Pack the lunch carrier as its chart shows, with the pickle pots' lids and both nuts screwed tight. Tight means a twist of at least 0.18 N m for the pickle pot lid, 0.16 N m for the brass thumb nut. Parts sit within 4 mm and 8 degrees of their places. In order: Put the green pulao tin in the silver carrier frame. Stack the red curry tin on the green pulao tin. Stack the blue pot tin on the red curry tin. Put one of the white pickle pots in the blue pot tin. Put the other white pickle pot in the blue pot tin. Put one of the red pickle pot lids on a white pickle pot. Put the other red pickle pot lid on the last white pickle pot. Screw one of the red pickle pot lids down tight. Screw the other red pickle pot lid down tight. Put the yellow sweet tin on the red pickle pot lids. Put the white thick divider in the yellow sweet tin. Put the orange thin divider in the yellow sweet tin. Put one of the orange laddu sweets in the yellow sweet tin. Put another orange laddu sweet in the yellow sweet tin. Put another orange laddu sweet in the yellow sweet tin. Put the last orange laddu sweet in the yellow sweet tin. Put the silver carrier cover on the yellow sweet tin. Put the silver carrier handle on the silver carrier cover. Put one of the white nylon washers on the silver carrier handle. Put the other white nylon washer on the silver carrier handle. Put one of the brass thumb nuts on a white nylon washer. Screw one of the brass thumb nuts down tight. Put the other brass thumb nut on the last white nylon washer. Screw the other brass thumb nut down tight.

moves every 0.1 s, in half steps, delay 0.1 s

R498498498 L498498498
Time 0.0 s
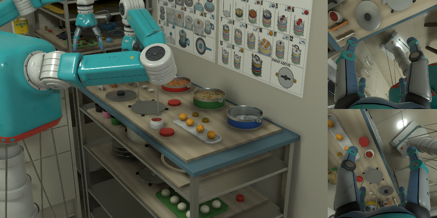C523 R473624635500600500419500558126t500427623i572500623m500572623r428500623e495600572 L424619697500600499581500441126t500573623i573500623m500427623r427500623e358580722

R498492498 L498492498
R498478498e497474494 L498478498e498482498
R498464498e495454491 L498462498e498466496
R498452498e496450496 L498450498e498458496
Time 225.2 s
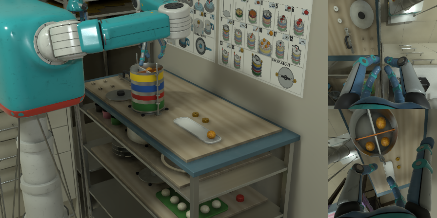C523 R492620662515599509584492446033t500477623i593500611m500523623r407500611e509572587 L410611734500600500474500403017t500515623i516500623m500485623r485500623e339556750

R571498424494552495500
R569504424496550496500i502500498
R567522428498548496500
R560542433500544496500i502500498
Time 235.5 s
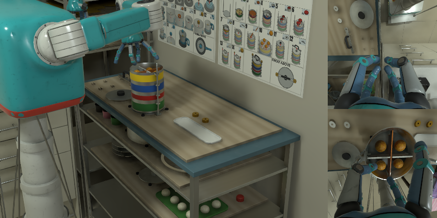C523 R470628688509599495477497403034t500476623i586500616m500524623r413500616e488574622 L410611734500600500474500403017t500515623i516500623m500485623r485500623e339556750

R502438498508500517500i508500494r493500495
R500454500507500513500i507500495r494500495
R498474500i504500497r496500496
Rr498500498
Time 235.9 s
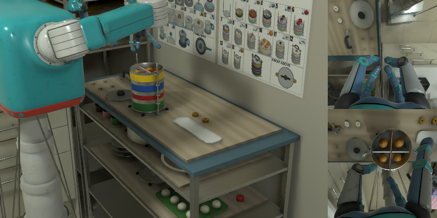C523 R470618688500600500477500403034t500476623i593500611m500524623r408500612e490570618 L410611734500600500474500403017t500515623i516500623m500485623r485500623e339556750

Ri503500497
hold
Rt500503500m500497500r495500495
R498506498498500496500t500507497i502500499m500491497r495500496
R498514498497500490500t500502500i503500498m500498500r495500495
R496520500497500486500t500508497i502500499m500490496r497500497
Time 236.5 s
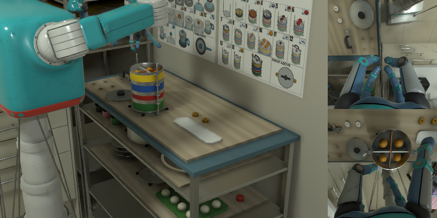C523 R470619688502600499477500403026t500480622i594500610m500520622r407500612e490571619 L410611734500600500474500403017t500515623i516500623m500485623r485500623e339556750

R496524498496500482500t500498501i502500498m500502501r497500497
R496526498496500482500r498500498
R496526498496500482500i501500499r498500498
R498522498496500484500
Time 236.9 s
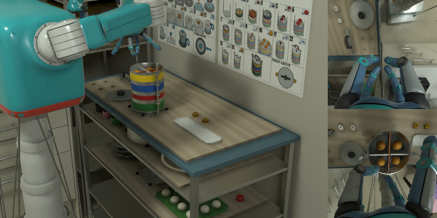C523 R470625688516599496477500403025t500480623i596500609m500519622r408500612e487571622 L410611734500600500474500403017t500515623i516500623m500485623r485500623e339556750

R498514498497498488500
R498504498m500501501r498500498
hold
R498498500
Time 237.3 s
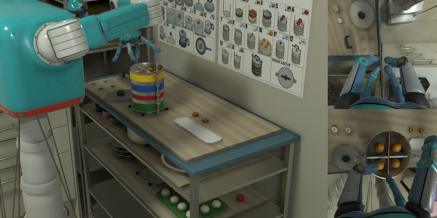C523 R470629688523597495478500403029t500479623i596500608m500521623r410500614e486572623 L410611734500600500474500403017t500515623i516500623m500485623r485500623e339556750

hold
Rr496500497
hold
hold
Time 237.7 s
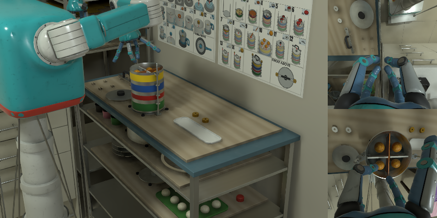C523 R470629688523597495478500403029t500479623i596500608m500521623r408500613e485572623 L410611734500600500474500403017t500515623i516500623m500485623r485500623e339556750

R500512498r497500497
R500530496500502500500r497500497
R498536496r497500497
R498532496r498500498
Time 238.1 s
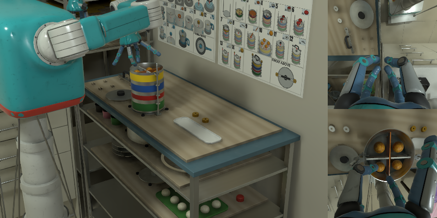C523 R470635688522597495477500403029t500479623i596500608m500521623r407500612e486575623 L410611734500600500474500403017t500515623i516500623m500485623r485500623e339556750

R498524498
R498520498
R498516498r498500498
R498514500r498500498
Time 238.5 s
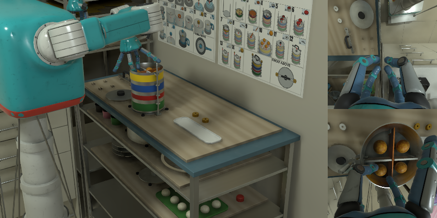C523 R470640687523597495477500403029t500479623i596500608m500521623r408500613e486578623 L410611734500600500474500403017t500515623i516500623m500485623r485500623e339556750

Rr498500498
R498502498
Rm500502500
Rr496500497
R498498498t500504500m500498500r494500495
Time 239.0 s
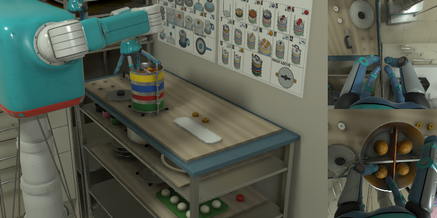C523 R471641688522597494477500403026t500479623i596500608m500519622r410500614e486579624 L410611734500600500474500403017t500515623i516500623m500485623r485500623e339556750

Rm500497501
Rt500505500
Rt500499500m500499501r498500498
Rt500503499i498500502m500497498
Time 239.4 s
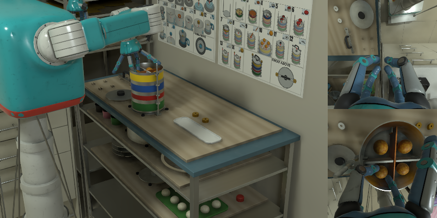C523 R470641687522597494477500403022t500482623i596500608m500517624r405500609e486579624 L410611734500600500474500403017t500515623i516500623m500485623r485500623e339556750

Ri496500504r502500501
Rt500505498i495500504m500496498r502500502
Ri497500502
Ri498500501
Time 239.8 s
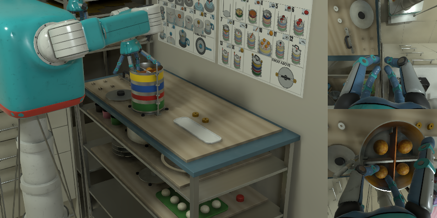C523 R470641688522597495477500403021t500482623i592500612m500517623r408500613e486579624 L410611734500600500474500403017t500515623i516500623m500485623r485500623e339556750

Rt500504499i497500502
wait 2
R498494500
R500494502i499500501r501500501
R500496502
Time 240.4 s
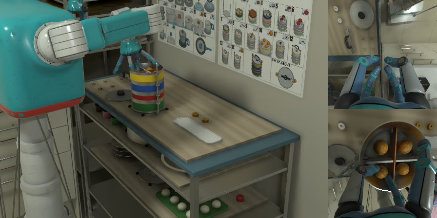C523 R470641688522597494477500403021t500483623i589500614m500517623r407500612e485579624 L410611734500600500474500403017t500515623i516500623m500485623r485500623e339556750

R500498502
R500498502
hold
R498498500
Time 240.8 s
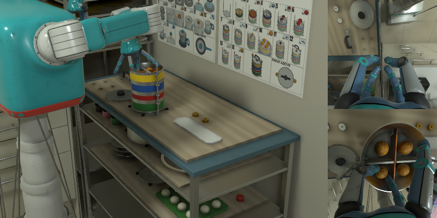C523 R471641688522597495477500403021t500483623i588500615m500518623r408500613e485579624 L410611734500600500474500403017t500515623i516500623m500485623r485500623e339556750

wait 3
Rt500501499m500498499
Rt500501500m500499500
Rt500498500m500502500
Rt500497500m500503500
Rt500496500m500504500
Rm500503500
hold
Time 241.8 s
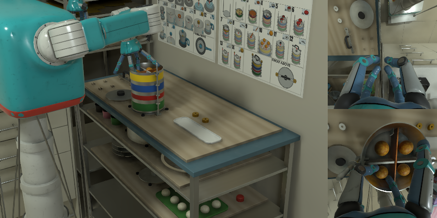C523 R471641688522597495477500403027t500479623i588500615m500520623r408500613e485579624 L410611734500600500474500403017t500515623i516500623m500485623r485500623e339556750

hold
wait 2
R500478498m500502501
R500456498m500503501
R498440500i503500498m500501500r498500498
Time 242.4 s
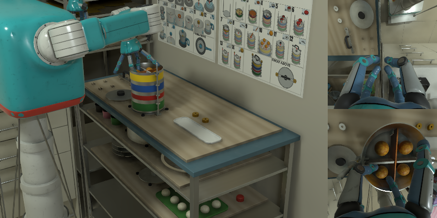C523 R471639688522597495477500403030t500478623i588500615m500522623r408500613e485577624 L410611734500600500474500403017t500515623i516500623m500485623r485500623e339556750

R498432500i505500496r497500497
R500438498i506500495r496500497
R500450500i505500496
R498472500i504500497r498500498
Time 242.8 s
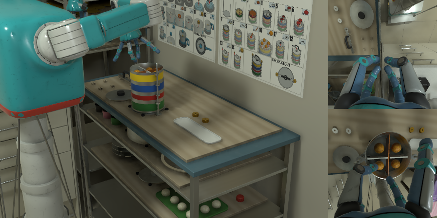C523 R471626688523597495477500403030t500478623i593500611m500522623r408500612e485570623 L410611734500600500474500403017t500515623i516500623m500485623r485500623e339556750

R498488500r497500497
Rr497500497
Rr498500498
hold
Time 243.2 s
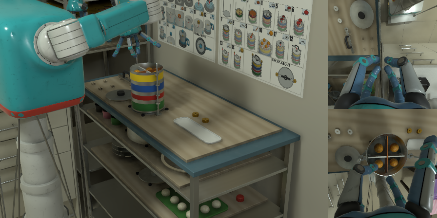C523 R471624688522597495477500403030t500478623i596500609m500522623r409500613e485569623 L410611734500600500474500403017t500515623i516500623m500485623r485500623e339556750

hold
R498492498501500506500 Lt500509500i508500500m500491500r491500500
R500488498503500512500 L502498498500498500500t500517500i517500500m500483500r483500500
R502482498506500521500 L519502492500488500500t500517500i517500500m500483500r482500500
R503480494506500525500 L540508486500478500500i513500500r487500500
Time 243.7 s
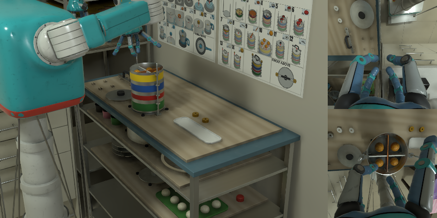C523 R471622688513599497477500403030t500478623i596500609m500522623r410500614e488570621 L411611733499600500478500402043t500529623i527500623m500473623r473500623e341556750

R512480475506500523500 L564516480500466500500
R520482454504500518500 L583520474500456500500
R529486428 L591522468500450500500e603504498
R535488409e558508417 L593524469502448498500
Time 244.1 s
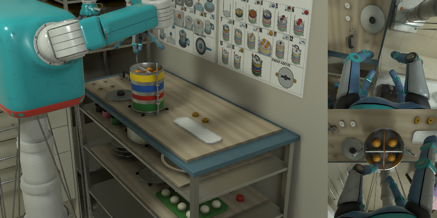C523 R475619679501600500477500403030t500478623i596500609m500522623r410500614e498570610 L428616728499600499510500400053t500533623i534500623m500467623r466500623e360558751

R537486403e552506412 L589522470502450498500
R539488401e545496408 L583522472500452498500
R540488399e539496401 L570522476500460498500
R540488397e532496398 L550522481500470498500
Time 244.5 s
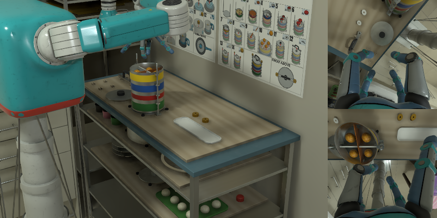C523 R484617657501600500477501403030t500478623i596500609m500522623r410500614e508571589 L447622722499600500544500410053t500533623i534500623m500467623r466500623e379561747

R540488397 L527534488500484498500
R537488401 L506550497502494500500
R537488401 L500570500
R540488399 L498582500500500498500
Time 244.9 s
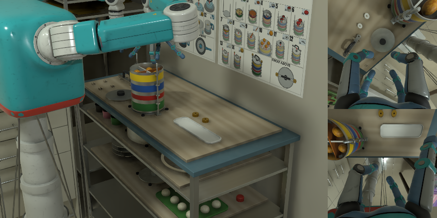C523 R493615635501600501477501403030t500478623i596500609m500522623r410500614e512569565 L451634721499600500551501414053t500533623i534500623m500467623r466500623e385566746

R542490399 L498586498
R539488401 L496586500
R537488403 L496584500
R537488409 L498580500
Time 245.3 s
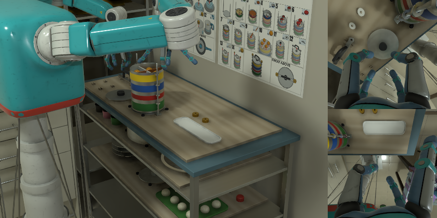C523 R502613613501600500477501403030t500478623i596500609m500522623r410500614e507567540 L450654721499600500551500414053t500533623i534500623m500467623r466500623e386578746

R529490428 L498562500
R519492450 L498546500
R508494475 L498522500
hold
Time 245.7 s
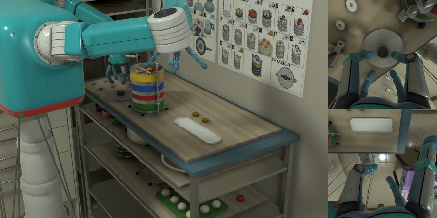C523 R507612602501600500477500403030t500478623i596500609m500522623r410500614e502565529 L450665721500600500551500414053t500533623i534500623m500467623r466500623e388584746

hold
hold
hold
L500512498
L500528496
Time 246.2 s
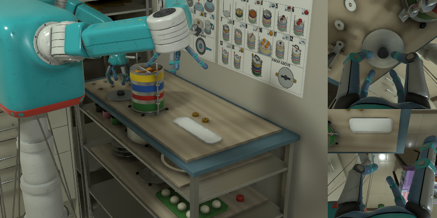C523 R507612602501600500477500403030t500478623i596500609m500522623r410500614e502565529 L451666721500600500551500414053t500533623i534500623m500467623r466500623e388585745

L499540494
L500544496
L500540496
L500528498e509514493
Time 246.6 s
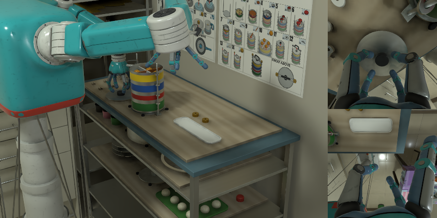C523 R507612602501600500477500403030t500478623i596500609m500522623r410500614e502565529 L451676720499600500551500414053t500533623i534500623m500467623r466500623e390591744

L498516498500502500500
hold
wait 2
Lt500496500i496500500m500504500r504500500
Lt500488500i488500500m500511500r512500500
